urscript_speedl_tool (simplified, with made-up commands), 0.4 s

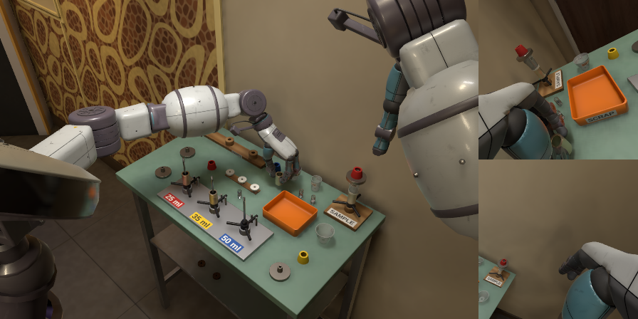R 261 390 551, 0 100 0, 75 0 66, 119, tips 21 -13 152, 30 130 154, 6 130 155. L 108 878 990, 0 100 0, -89 -1 46, 16, tips 21 -38 153, 34 -74 155, 9 -75 155. Base. Camera 934, -1 63 77, 100 2 0

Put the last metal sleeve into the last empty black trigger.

right: speedl(in_tool([0.000, 0.000, 0.000, 0.00, 0.00, 0.00]), a=5)
right: rq_move(0)
right: set_thumb([0.000, 0.000, 0.000])
right: set_index([0.000, 0.000, 0.000])
right: set_middle([0.000, 0.000, 0.000])
left: speedl(in_tool([0.150, 0.008, -0.162, 0.01, 0.01, -0.46]), a=5)
left: rq_move(252)
left: set_thumb([0.000, 0.000, 0.000])
left: set_index([0.000, 0.000, 0.000])
left: set_middle([0.000, 0.000, 0.000])
set_base([0.000, 0.000, 0.000])
